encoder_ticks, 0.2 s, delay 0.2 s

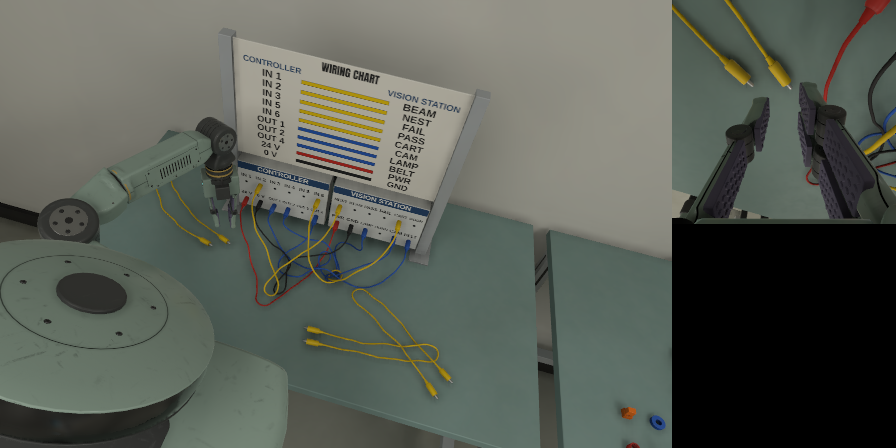R joints -63 110 92 90 64 92 -58, 721 142 91, -11 -6 -99, 52 -86 0, 24. Torso joints 611. Base. Camera -32 -233 1041, 66 8 -75, 24 -96 12
1327,3302,3090,3075,2776,3099,1393,24,611,0,0,2048

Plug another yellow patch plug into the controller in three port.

1292,3278,3098,3116,2788,3039,1055,24,612,0,0,2048
